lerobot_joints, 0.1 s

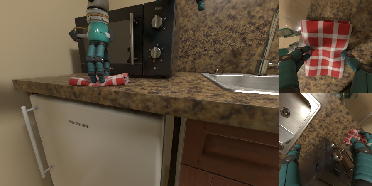R joints 159 0 107 87 57 104 35, 480 -300 1149, 0 0 -100, 0 100 0, 126, tips 0 -75 146, 12 74 147, -12 74 147. L joints 131 25 -93 61 -67 84 40, 556 -65 932, -1 0 -100, 93 -36 -1, 81, tips 0 50 145, 12 -48 147, -12 -49 147. Torso joints 395. Camera 183 -36 970, 89 -38 -26, -39 -92 0
{"right_j1.pos": 158.6, "right_j2.pos": -0.1, "right_j3.pos": 107.0, "right_j4.pos": 87.3, "right_j5.pos": 56.8, "right_j6.pos": 104.3, "right_j7.pos": 34.5, "right_grip.pos": 100, "right_thumb_x.pos": 0.0, "right_thumb_y.pos": -74.9, "right_thumb_z.pos": 145.6, "right_index_x.pos": 11.5, "right_index_y.pos": 73.6, "right_index_z.pos": 146.7, "right_middle_x.pos": -11.5, "right_middle_y.pos": 73.6, "right_middle_z.pos": 146.7, "left_j1.pos": 131.2, "left_j2.pos": 24.6, "left_j3.pos": -93.3, "left_j4.pos": 61.1, "left_j5.pos": -66.9, "left_j6.pos": 83.8, "left_j7.pos": 40.4, "left_grip.pos": 65, "left_thumb_x.pos": 0.0, "left_thumb_y.pos": 50.2, "left_thumb_z.pos": 145.0, "left_index_x.pos": 11.5, "left_index_y.pos": -47.8, "left_index_z.pos": 146.8, "left_middle_x.pos": -11.5, "left_middle_y.pos": -48.9, "left_middle_z.pos": 146.7, "t1.pos": 395.1}

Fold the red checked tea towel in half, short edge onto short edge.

{"right_j1.pos": 158.6, "right_j2.pos": -0.1, "right_j3.pos": 107.0, "right_j4.pos": 87.2, "right_j5.pos": 56.8, "right_j6.pos": 104.3, "right_j7.pos": 34.5, "right_grip.pos": 100, "right_thumb_x.pos": 0.0, "right_thumb_y.pos": -74.9, "right_thumb_z.pos": 145.6, "right_index_x.pos": 11.5, "right_index_y.pos": 73.6, "right_index_z.pos": 146.8, "right_middle_x.pos": -11.5, "right_middle_y.pos": 73.6, "right_middle_z.pos": 146.8, "left_j1.pos": 131.6, "left_j2.pos": 26.2, "left_j3.pos": -94.3, "left_j4.pos": 64.2, "left_j5.pos": -66.3, "left_j6.pos": 82.5, "left_j7.pos": 51.5, "left_grip.pos": 65, "left_thumb_x.pos": 0.0, "left_thumb_y.pos": 50.2, "left_thumb_z.pos": 145.3, "left_index_x.pos": 11.5, "left_index_y.pos": -49.8, "left_index_z.pos": 146.8, "left_middle_x.pos": -11.5, "left_middle_y.pos": -49.4, "left_middle_z.pos": 146.8, "t1.pos": 394.9}
